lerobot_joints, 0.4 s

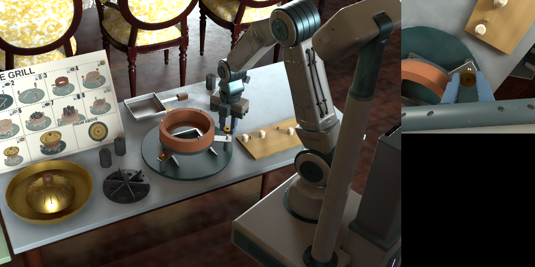R joints -10 16 -18 130 8 35 -120, 427 -41 100, 0 0 -100, -96 -27 0, 26. Torso joints 482. Base. Camera -508 1067 1259, 53 -56 -63, -71 -71 3
{"j1.pos": -9.6, "j2.pos": 16.0, "j3.pos": -17.8, "j4.pos": 129.6, "j5.pos": 8.4, "j6.pos": 35.3, "j7.pos": -120.3, "grip.pos": 24, "t1.pos": 481.7, "forward.pos": 0.0, "left.pos": 0.0, "turn_left.pos": 0.0}

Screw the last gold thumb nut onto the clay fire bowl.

{"j1.pos": -9.2, "j2.pos": 16.4, "j3.pos": -17.5, "j4.pos": 130.0, "j5.pos": 8.8, "j6.pos": 34.3, "j7.pos": -120.9, "grip.pos": 0, "t1.pos": 481.7, "forward.pos": 0.0, "left.pos": 0.0, "turn_left.pos": 0.0}
